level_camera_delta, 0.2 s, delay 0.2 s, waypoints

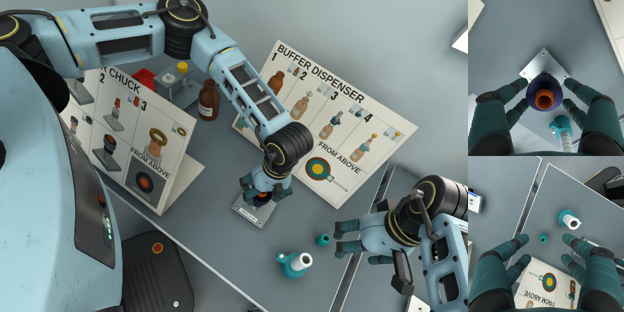R 303 495 115, 0 100 0, -99 0 14, 49, tips 19 -33 131, 19 32 131, -19 33 131, -19 -33 131. L 145 596 264, 0 100 0, 98 0 19, 53, tips 19 35 131, 19 -35 131, -19 -34 130, -19 35 131. Base. Camera 695, 10 85 52, 99 -12 0

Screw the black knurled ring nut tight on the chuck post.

R500500500500500500501t500500500i500500500m500500500r500499499 L500500501500423500501t500500500i500499500m500499500r500500500 B500500500
